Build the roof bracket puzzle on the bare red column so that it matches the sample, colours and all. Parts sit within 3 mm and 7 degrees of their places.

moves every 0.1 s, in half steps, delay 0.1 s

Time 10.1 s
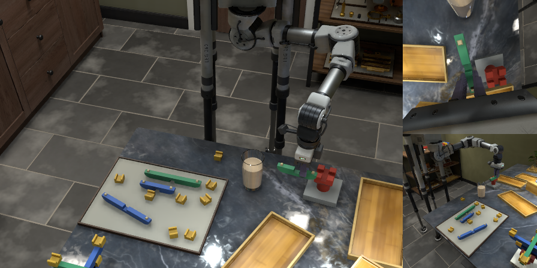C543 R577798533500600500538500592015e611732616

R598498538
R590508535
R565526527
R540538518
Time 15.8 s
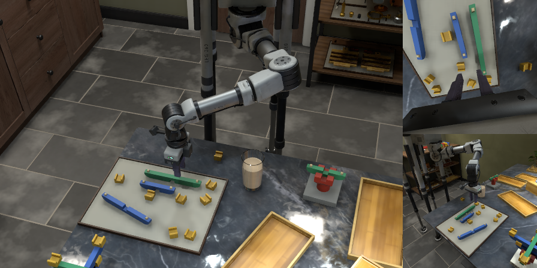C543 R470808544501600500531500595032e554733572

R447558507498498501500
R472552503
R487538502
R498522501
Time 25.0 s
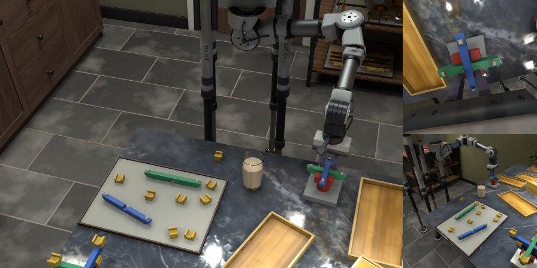C543 R594810547500600500407500538028e618730632

R489462497500500500516
R474454489
R448458477
R422472466
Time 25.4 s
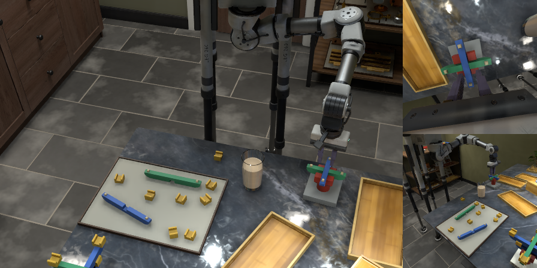C543 R590802546500600499407501538028e616727631

R405490459
R400502457
R400508457
R400510457
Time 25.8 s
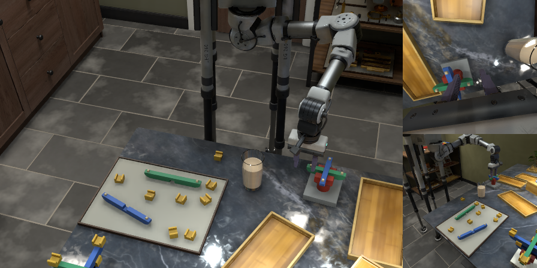C543 R570800537500600500407501538044e610725618

R400512457
R403516455
R403516455
R400514459
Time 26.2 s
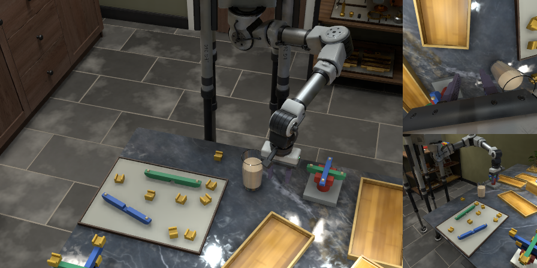C543 R549803527500600500407500538044e600727602

R399512460
R400514459
R402514458
R404512457
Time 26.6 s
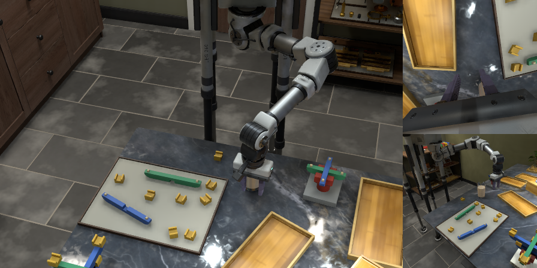C543 R525806517500600500407500538044e582731585

R403510455
R403512455500502500500
R401516456
R400518454
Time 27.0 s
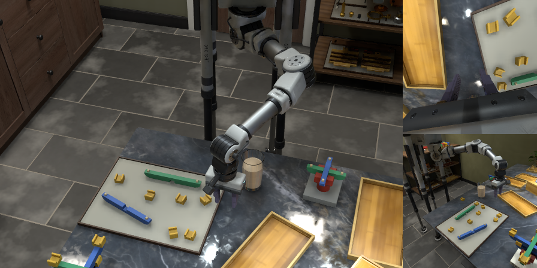C543 R507809509500600501408500538044e568734576

R401522456498500501500
R408528461
R426538468
R445546476
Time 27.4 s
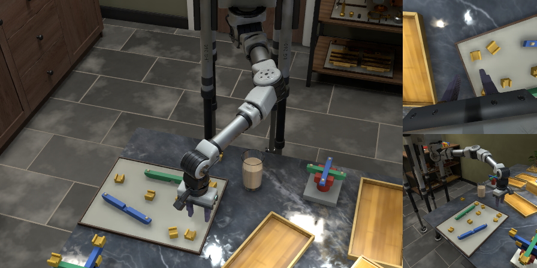C543 R487814500500600501408500538044e545741569

R468544485
R487532493
R499518498
hold
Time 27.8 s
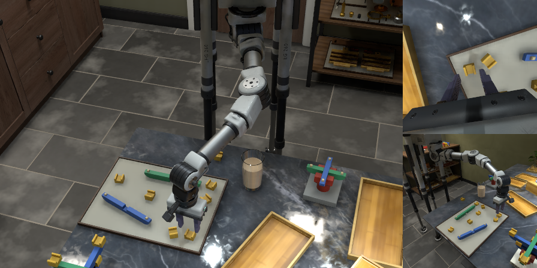C543 R481822497500600500408500538044e534748568

hold
R500500500
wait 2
R500510500500498500500
R501520502
R500532500500498500500
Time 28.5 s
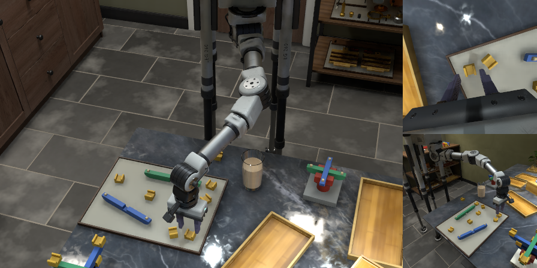C543 R481823497500600500407500538044e534749568

R500536500500498500463
R500532500500500500500
R500522500
hold
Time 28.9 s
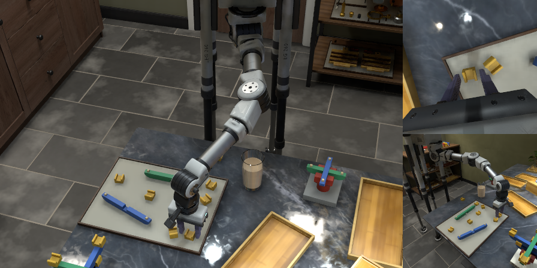C543 R481830497500600500407500537044e533752568

hold
R500500500500500500490
R500500500500500500490
R500500500500500500490
R502492499
R502480499
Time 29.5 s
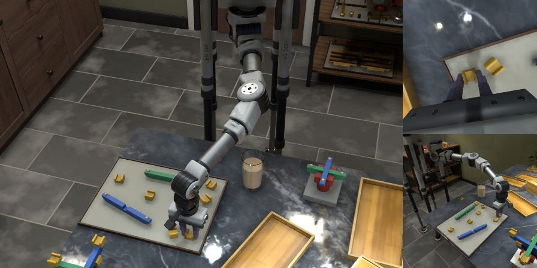C543 R481831497500600500407500537029e533753568

R502464499
R500454500
R500464500
R500478500
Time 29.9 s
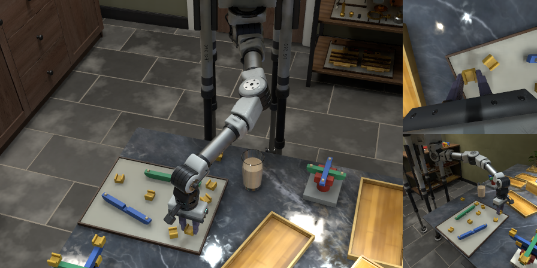C543 R481823497500600500407500537029e534749568

hold
hold
hold
R505486502
R517472507
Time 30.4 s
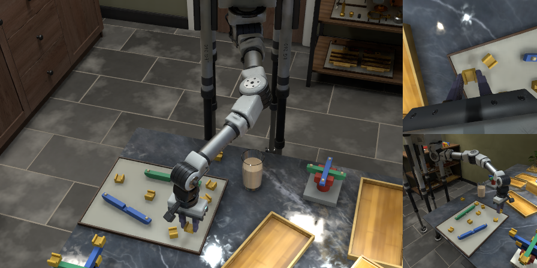C543 R481822497500600500407500537029e535748568

R543460518
R567456531
R585460540
R592470545
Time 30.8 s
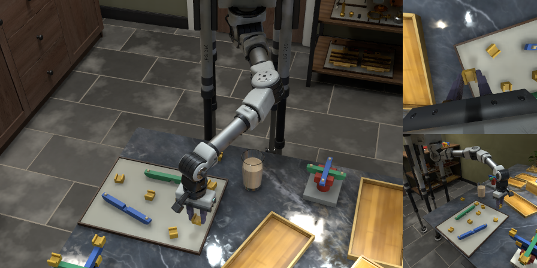C543 R492813502500600499407500537029e553739571

R595476546
R597478545
R598478547
R599478548
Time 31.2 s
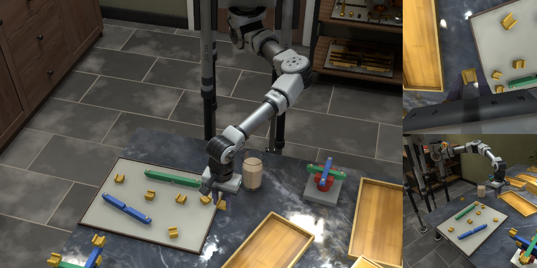C543 R509808511500600499407500537029e569734577

R597482549
R596482548
R596482548
R596480548
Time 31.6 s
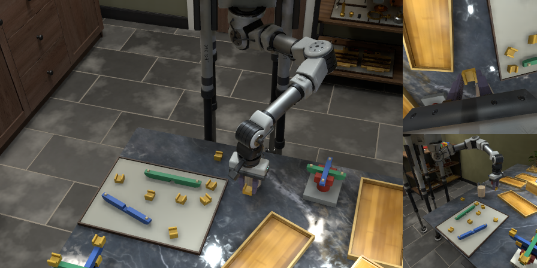C543 R532804522500600500407500537029e591728593

R599482548
R600484546
R600484546
R597484545
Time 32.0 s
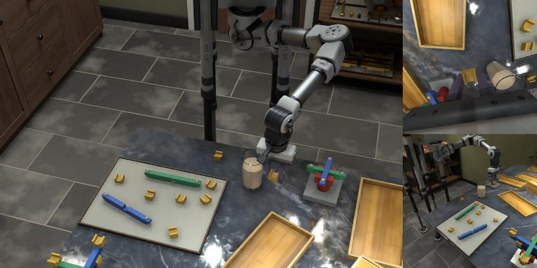C543 R553800532500600500407500537029e604724609

R595484546
R593484547
R595486546
R596488548
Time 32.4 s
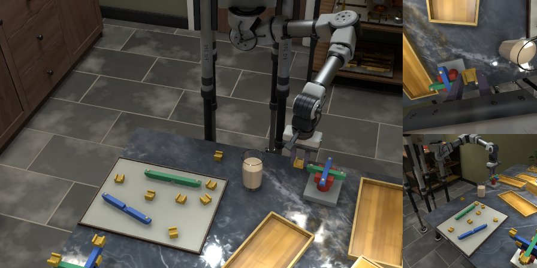C543 R571797541500600500407500537029e611723621

R595496546
R589506542
R565524530
R540536518
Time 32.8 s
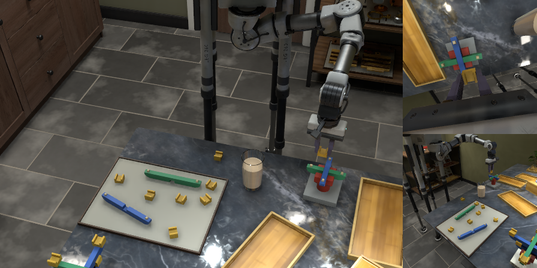C543 R591796551500600500407500537029e617722636

R520534508
R508522503
R500510500
hold
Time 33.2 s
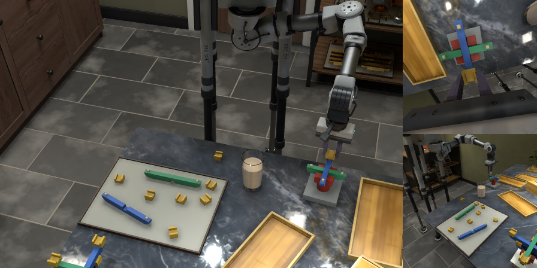C543 R597803554500600500407500537029e618726639

hold
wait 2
R500506500
R500510500500502500500
R500514500
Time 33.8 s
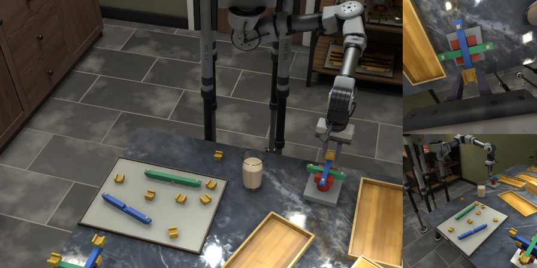C543 R596803554500600500407500537029e618726639

R500512500
R499510498
hold
hold
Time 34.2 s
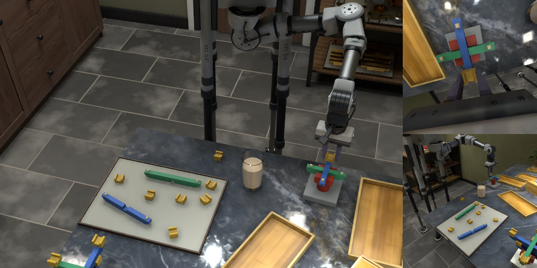C543 R596806554500600500408500538029e619727639

R500500500
hold
hold
R500500500500500500514
R500500500500500500513
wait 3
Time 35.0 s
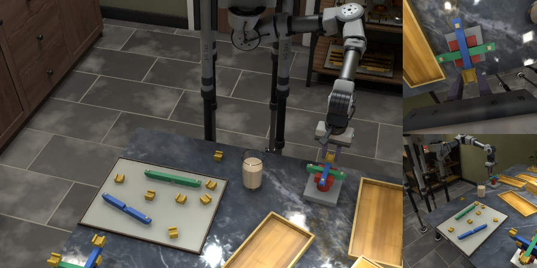C543 R596806553500600500407500538029e619727639

hold
R498492501500500500504
R498476501
R486462494
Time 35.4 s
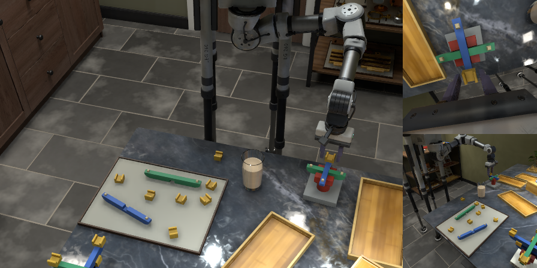C543 R596805553500600500407500538042e619727639

R465458480
R441468463
R419484451
R407498444
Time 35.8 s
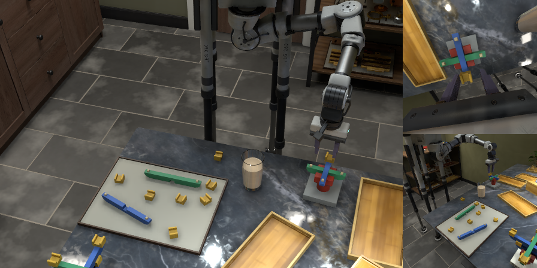C543 R589798549500600500407500538046e616723634

R402506444500502500500
R401512447
R401514447
R399514451
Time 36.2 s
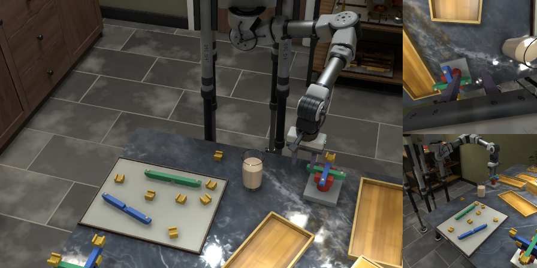C543 R569798538500600500408500539046e609724617

R395514457498502501500
R392514465
R390514473
R389516480500502500500
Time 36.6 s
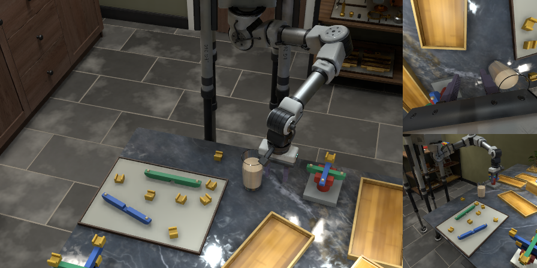C543 R547801528500600500408500539046e598726600

R388516487
R388518496
R388520505
R387520512498502501500
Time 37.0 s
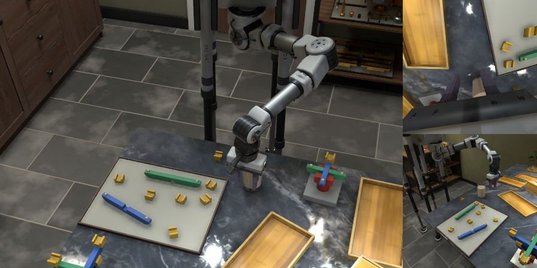C543 R523805525500600500408500540046e585728588

R388516519
R388512523
R389514525
R394522525500502500500
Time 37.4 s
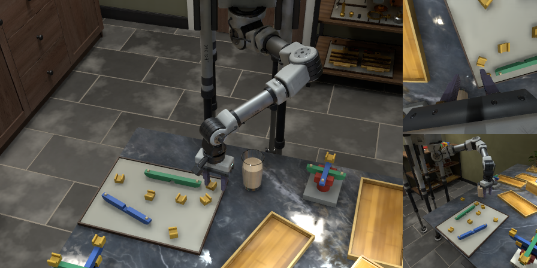C543 R499809528500600500409500541046e571730579

R399530527
R413540524
R437548517
R462546508
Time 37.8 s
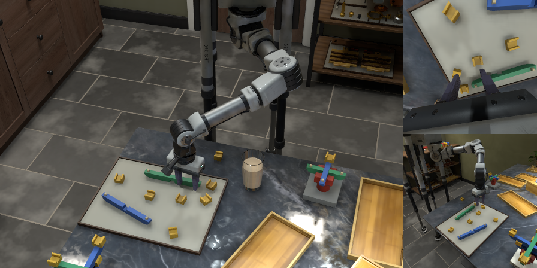C543 R477815534500600500409500542046e556734572

R483532502
R497518499
R502508499
hold
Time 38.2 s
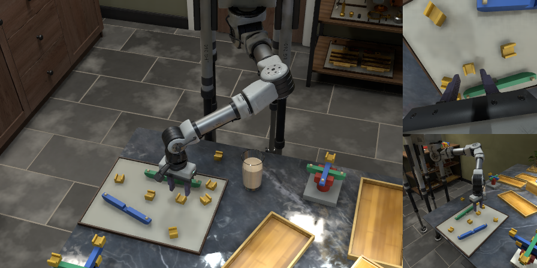C543 R472822535500600500409500542046e551738571

hold
R501510497
R501520497
R501532497
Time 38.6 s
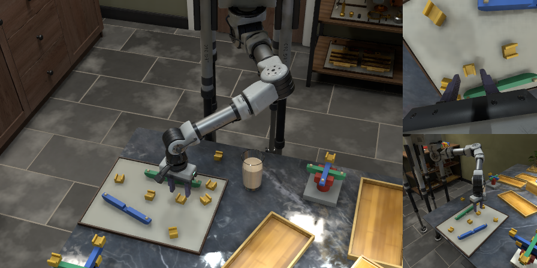C543 R472825534500600500409500542046e551739571

R501536497500500500461
R500530500
R500520500
hold
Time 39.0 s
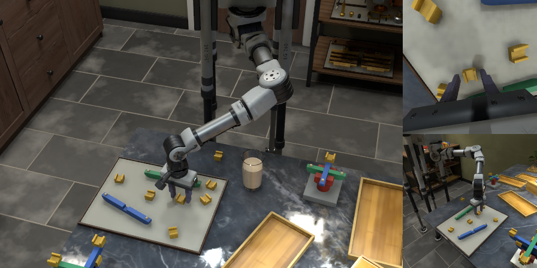C543 R473831534500600500409500542045e550743570

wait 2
R500500500500500500490
R500500500500500500490
R500496500500500500490
R498486501
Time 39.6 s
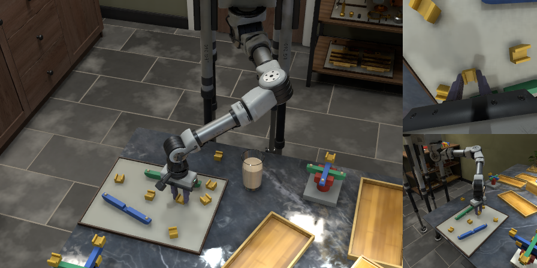C543 R473831534500600500409500542029e550743570

R497472499
R499460498
R501460497
R501472497
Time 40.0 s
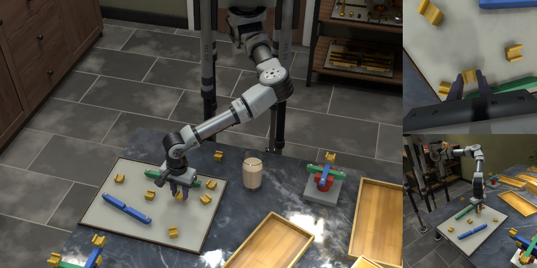C543 R472826534500600500409500542029e551740570

R500486500
R500496500
hold
hold
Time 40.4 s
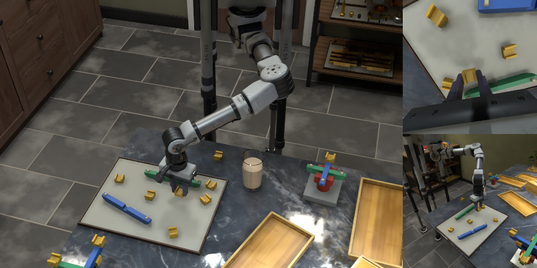C543 R472822534500600500409500542029e551738571

R506486499
R517470498
R544458493
R571456489
